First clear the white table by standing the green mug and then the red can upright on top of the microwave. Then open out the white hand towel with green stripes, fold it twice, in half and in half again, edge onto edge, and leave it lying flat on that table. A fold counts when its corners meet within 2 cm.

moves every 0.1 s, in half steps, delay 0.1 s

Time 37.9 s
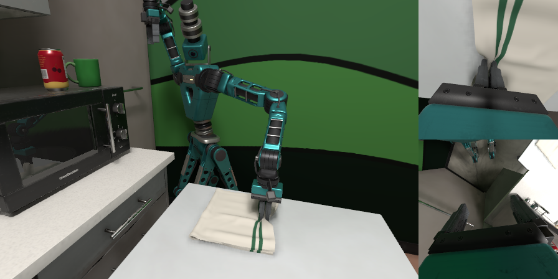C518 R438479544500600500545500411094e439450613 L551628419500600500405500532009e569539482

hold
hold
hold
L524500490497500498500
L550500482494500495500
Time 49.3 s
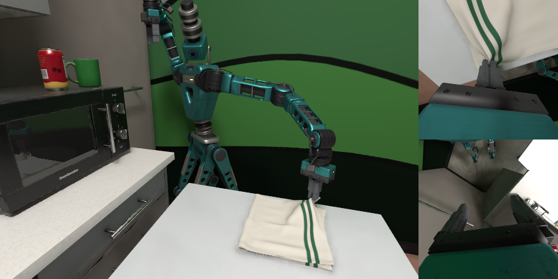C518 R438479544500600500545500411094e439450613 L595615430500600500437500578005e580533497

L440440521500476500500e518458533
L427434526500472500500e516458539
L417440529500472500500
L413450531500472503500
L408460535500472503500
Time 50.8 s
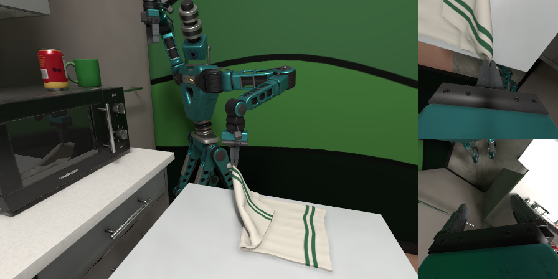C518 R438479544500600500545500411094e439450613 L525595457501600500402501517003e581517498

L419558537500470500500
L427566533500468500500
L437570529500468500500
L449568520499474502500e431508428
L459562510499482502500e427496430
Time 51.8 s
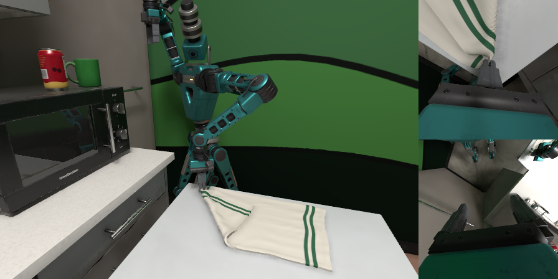C518 R438479544500600500545500411094e439450614 L494627466500600501402500480003e548524461

hold
L501500498
hold
hold
hold
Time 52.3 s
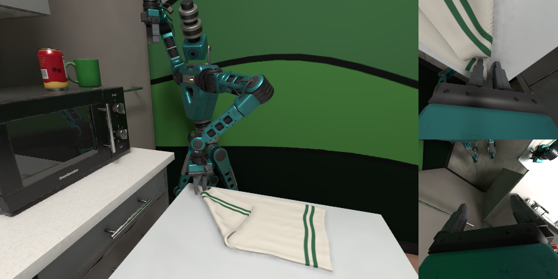C518 R438479544500600500545500411094e439450614 L493629465499600500402499479024e547524461

hold
L489490505
L480476508
L486452505
L505434496500498500497
L535440479501484498497
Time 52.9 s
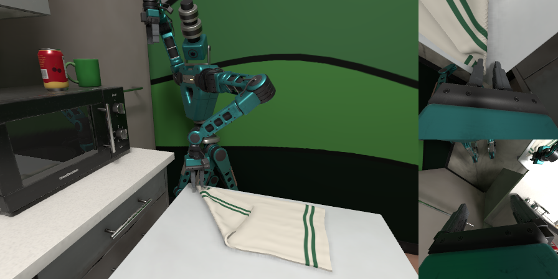C518 R438479544500600500545500411094e439450613 L491621466499600500402499479024e549523462

L560460465501470498500
L576480453500462500500
L581492450500460500500
L584498449500460500500
L584498449498460499500e539496545
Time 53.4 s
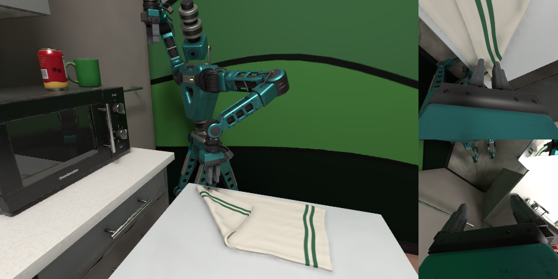C518 R438479544500600500545500411094e439450613 L509613455500600500413500450021e566519475

L584498449500460497500
L582500451501460498500
L578504453500460500500
L569512459500466500500e511508515
L543526474498480499500
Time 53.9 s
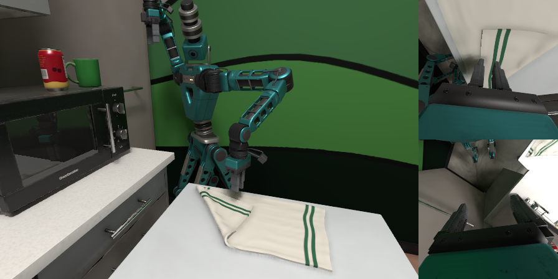C518 R438479544500600500545500411094e439450613 L533614441500600501440501420021e574518485

L515534489
L502524497
L500508500
L499500502500500500500
hold
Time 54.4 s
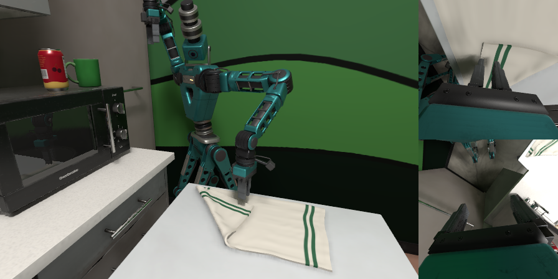C518 R438479544500600500545500411094e439450613 L535619439500600500442500418021e573520484

L500504500
L500518500
L500532500
L498536499
L500534500
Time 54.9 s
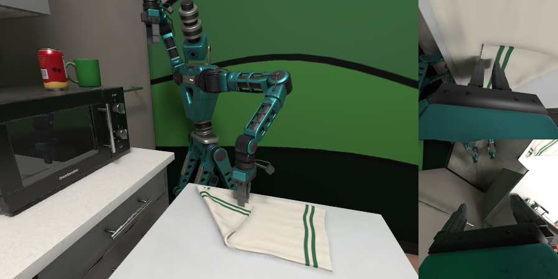C518 R438479544500600500545500411094e439450613 L535625439500600500442501418021e571521481

L500530500
Re500498500 L500526500e491512489
L501516498
hold
hold
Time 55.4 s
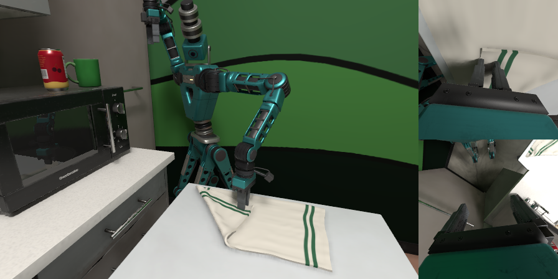C518 R438479545500600500545500411094e439450613 L535630439500600500442500418021e569523478

hold
L500502500500500500490
hold
hold
L502504501
L502504501501500498494
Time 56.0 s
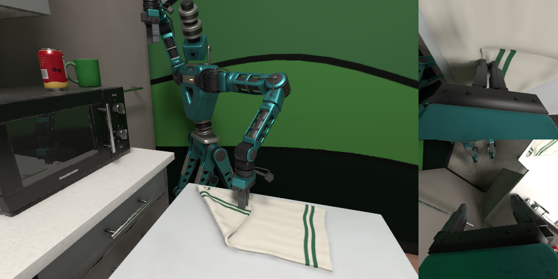C518 R438479545500600500545500411094e439450613 L535630439500600500443500418012e569523478

L502504501501500498494
hold
hold
hold
L502504501500500500490
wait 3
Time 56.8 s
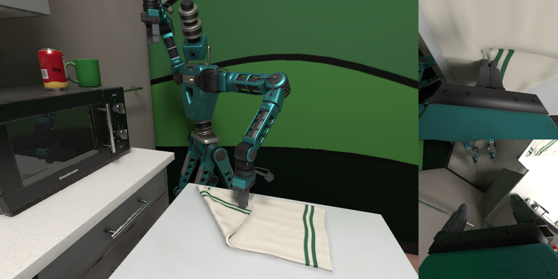C518 R438479545500600500545500411094e439450613 L535630439501600500442500418004e569523478

hold
L498488499
L492458497
L490440497
L492442497e518488523
L494458498e511496515
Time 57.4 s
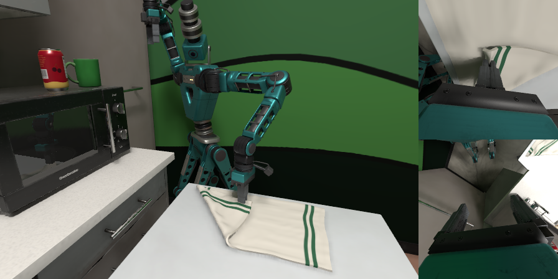C518 R438479544500600500545500411094e439450613 L533622439501600500442500418004e571520481

hold
hold
L500500500
hold
L491494496500508500500
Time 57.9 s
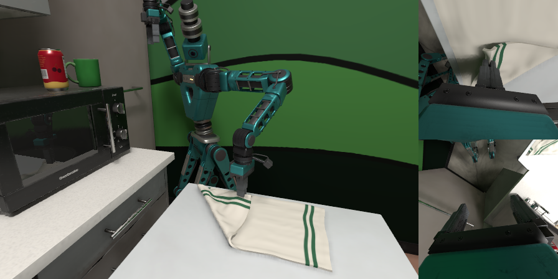C518 R438479544500600500545500411094e439450614 L533617439501600500442501418004e573520483

L473488490500522500500
L455482484500532500500
L448476480499536502500
L442474478500536500500e477508474
L436474476500536500500
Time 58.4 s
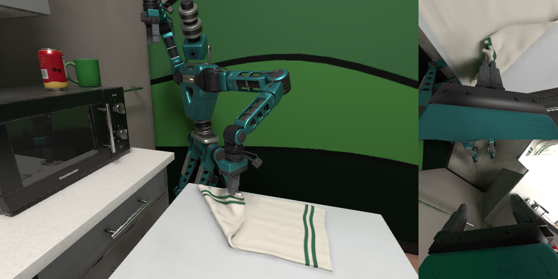C518 R438479544500600500545500411094e439450614 L523612435500600500424500435004e569519479

L430476474500536500500
L426482473500538500500
L424492472499538502500
L424498472499536502500
L425506471500536500500
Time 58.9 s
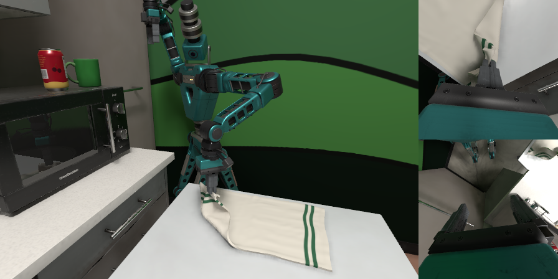C518 R438479544500600500545500411094e439450613 L501608427500600500405500468004e555522466

L427512472500536500500
L430520474499536502500
L434526475499538502500
L440532477500538500500
L447538481500536500500
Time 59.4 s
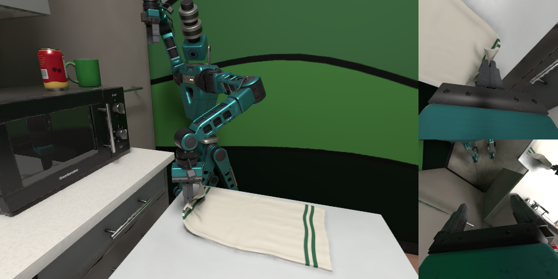C518 R438479544500600500545500411094e439450613 L482614420500600501400500503004e536525456

L457544484499534502500e435510480
L465548487497530500500e441510487
L472546487497522500500
L483548493500516500500
L491534496500510500520
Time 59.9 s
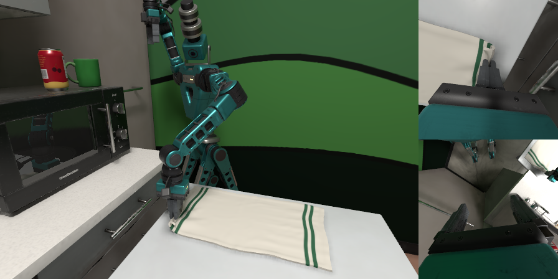C518 R438479544500600500545500411094e439450614 L473627416500600500404500527004e521529453

L496514499
hold
hold
hold
hold
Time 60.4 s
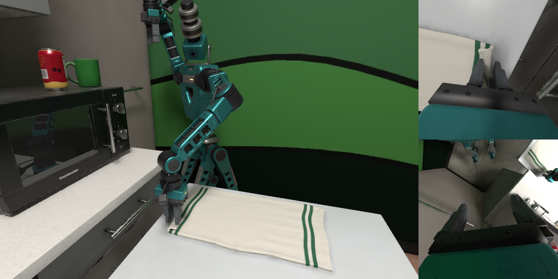C518 R438479544500600500545500411094e439450614 L472629416500600500404500529024e519530453

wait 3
L480500508507500517500
L461494514511500533500
L465478511511500535500
L478460506509500531503
L508440503506500519500
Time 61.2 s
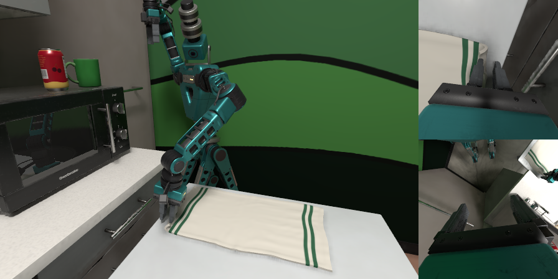C518 R438479544500600500545500411094e439450614 L466626418481598506406480528024e523530453

L538430498501502506500
L572448500500508497500
L595476505499514494500
L606494507496516495500
L609500510496516495500
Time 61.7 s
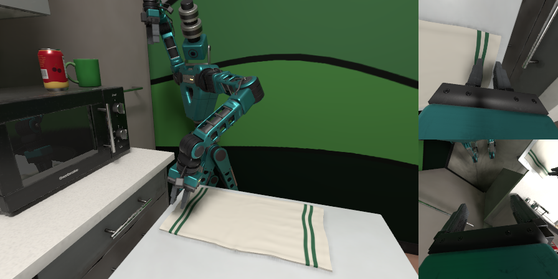C518 R438479544500600500545500411094e439450614 L483613419476597509410475535027e544523459

L608502511497516493500e561486532
L608502511496516495500e557488534
L609502510496514495500e555486537
L610500508496514495500e547484537
L607502508497516493500e541486535
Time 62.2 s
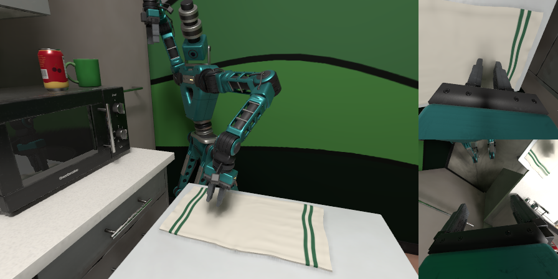C518 R438479544500600500545500411094e439450613 L510613421482598508414480547027e557520467

L607502508497514493500e539490535
L607500508496514495500e537490537
L607500508496516495500e533494533
L607502508496516495500e530496534
L607502508495514494500e527496532
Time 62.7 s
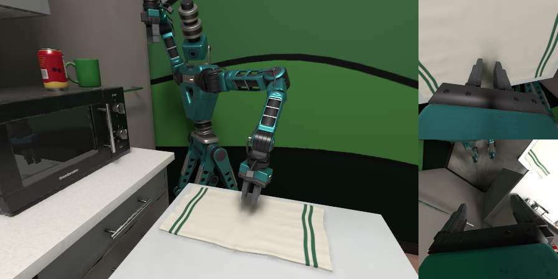C518 R438479544500600500545500411094e439450614 L542613424488599506422487561027e569517479

L609500510495514494500e525498530
L609500510497514493500e522506528
L607500508497516493500
L606502507496516495500
L609502507496514495500
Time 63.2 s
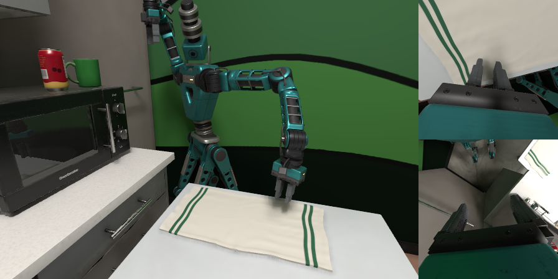C518 R438479544500600500545500411094e439450613 L569613426494600504430493571027e574518485

L607502508495514494500
L605504509495516494500
L594510506496516495500
L562526503
L524538500500502497500
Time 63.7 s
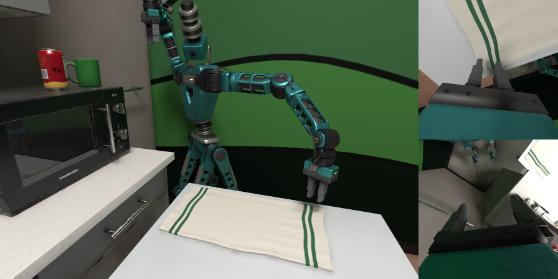C518 R438479544500600500545500411094e439450613 L598615429499600501441499580027e576524489

L504526498
hold
L500500500
hold
L500504500
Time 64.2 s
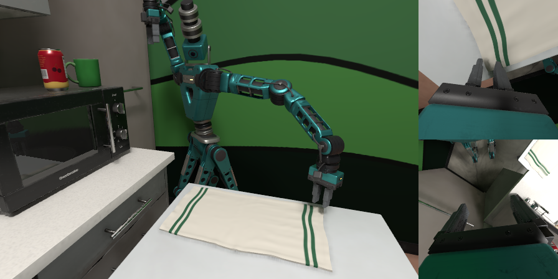C518 R438479544500600500545500411094e439450613 L601620429500600500441500581027e575530487

L498518503500504500500e503526507
L496534505e500542510
L498538503500502500500e495544504
L499536502e490538500
L500532500e488534499
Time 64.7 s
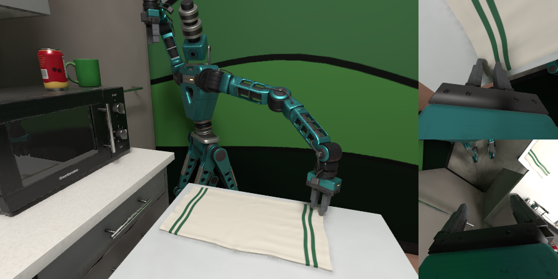C518 R438479544500600500545500411094e439450613 L601627429500600501443499582027e575537489

L500526500e490528497
L500516500
hold
hold
L500506500500500500490
L500506500500500500490
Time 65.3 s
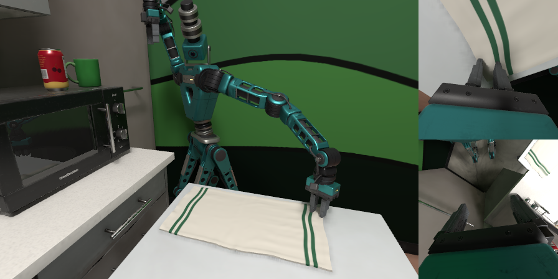C518 R438479545500600500545500411094e439450613 L601631429500600501443500582027e573542488

L500506500500500500490
L500506500500500500490
hold
hold
L500506500500500500495
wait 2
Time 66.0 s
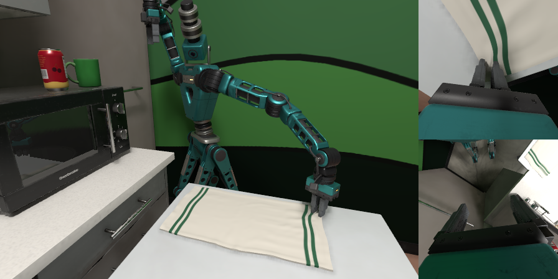C518 R438479545500600500545500411094e439450613 L601631429500600500443500582018e573542488

hold
L502506501500500500494
L502506501500500500494
hold
hold
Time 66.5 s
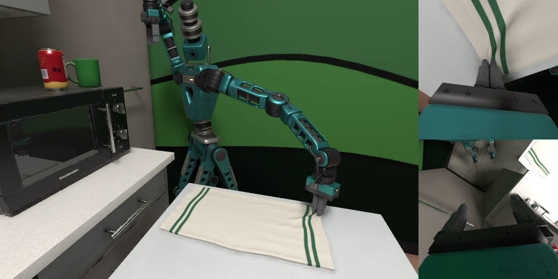C518 R438479545500600500545500411094e439450613 L601631429500600500443500582007e573542488

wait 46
L499504502
L495488504
L489466505e522478524
L486446505
L486436505
L486448505
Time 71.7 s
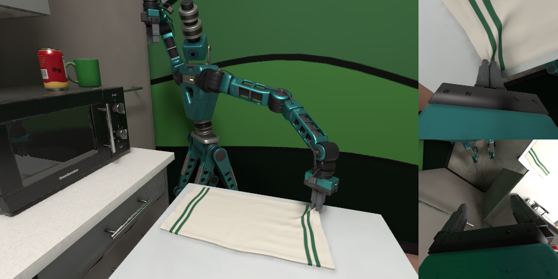C518 R438479544500600500545500411094e439450613 L599622430500600500443500582006e578534494

L490466503
L496482502
hold
hold
hold
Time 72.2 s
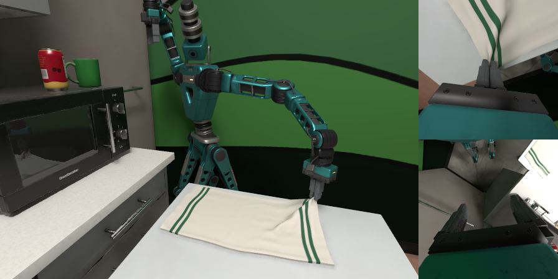C518 R438479544500600500545500411094e439450613 L597615431500600500443500582006e580530496

hold
L478476506500490500500
L457452516502480501500
L441438524502474501500e519450536
L428434527499470502490
L420440529499470502500
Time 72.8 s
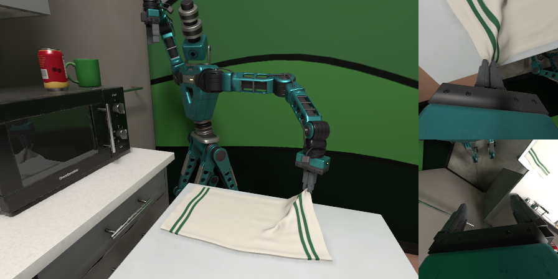C518 R438479544500600500545500411094e439450613 L589607434500600501433499574006e582522501

L413448531502470501500
L407456534502470501500e502460521
L404464537502470501500e500468517
L403474539502472501500e499476509
L402484540502472501500
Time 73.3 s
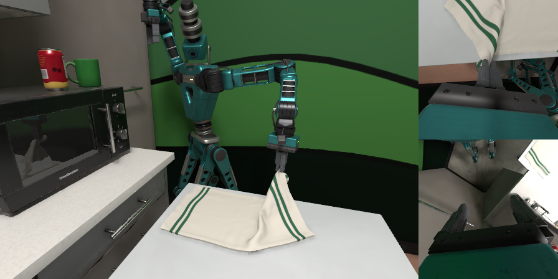C518 R438479544500600500545500411094e439450613 L562592444500600500414500551005e583508508

L402492540500472500500
L402500543500472500500
L402510543499470502500e492500474
L405518543499470502500e490510466
L407528544502470501500e483514448
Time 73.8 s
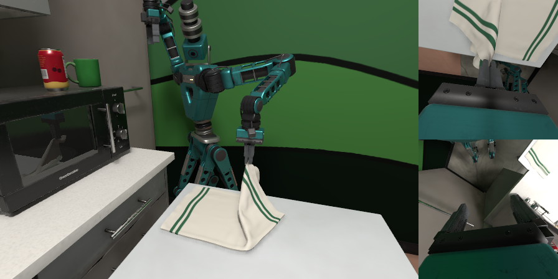C518 R438479544500600500545500411094e439450613 L538591454500600500404500529005e582505504

L410538543502470501500e477520436
L416548541500468500500e470528429
L421558537500466500500e459538421
L427566533500466500500
L437570529500466500500
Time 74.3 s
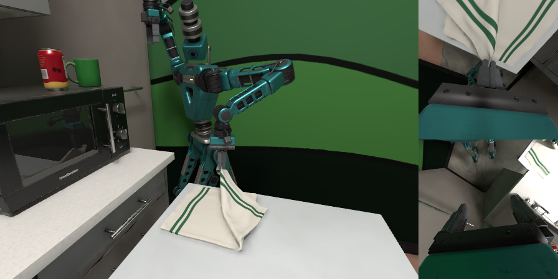C518 R438479544500600500545500411094e439450613 L514603465500600500400500501005e574512486

L449568520499472502500
L457562511499480502500
L467554501500488500500
L473546490500494500500
L479538485500496500500
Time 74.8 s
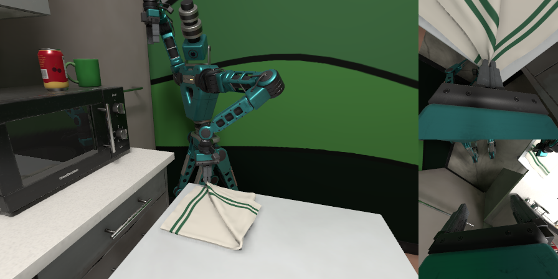C518 R438479544500600500545500411094e439450613 L500621470500600500402500479005e557520467

L483532485500498500520
L490518490
hold
L500500500
hold
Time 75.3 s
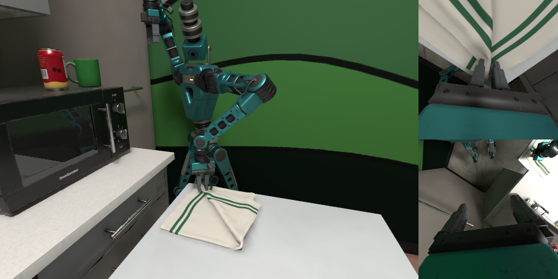C518 R438479544500600500545500411094e439450613 L496628467500600500403500478024e550523462

hold
hold
L490490503
L481476506
L488452503
L505432496500496500497
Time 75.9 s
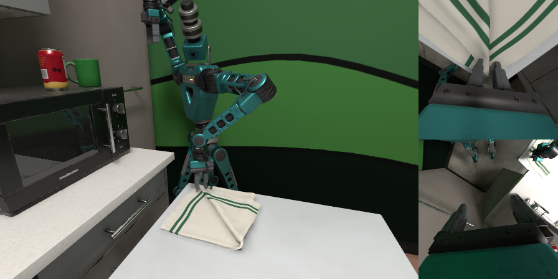C518 R438479544500600500545500411094e439450613 L493624468500600500403500478025e552522463

L533440482500480500500e568488546
L557460465500464500500
L573480457502454501500
L583494454500450500500
L585498450500448500500
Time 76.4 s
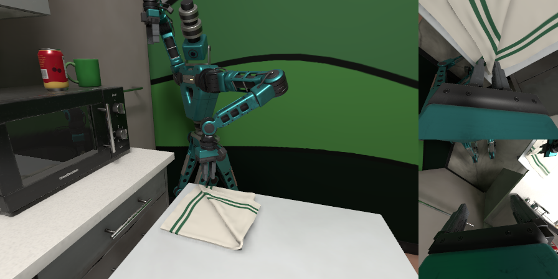C518 R438479544500600500545500411094e439450613 L507612460499600500413499451022e569518478

L584498449500448500500e536492546
Re500500500 L584498449501450498500e531500542
L584500452501450498500e523500534
L580504454498452499500e517500527
L569510459498458499500e512508518
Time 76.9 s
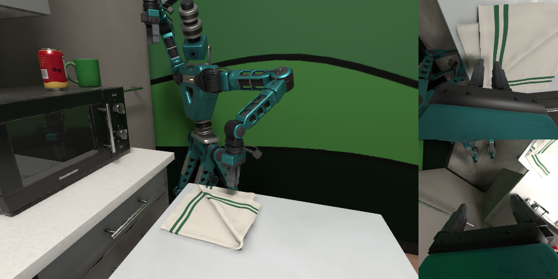C518 R438480544500600500545500411094e439450614 L528612448500600500442500418022e576517487

L543526474500474500500e502510501
L517536490e494510488
L502524497
L500508500
hold
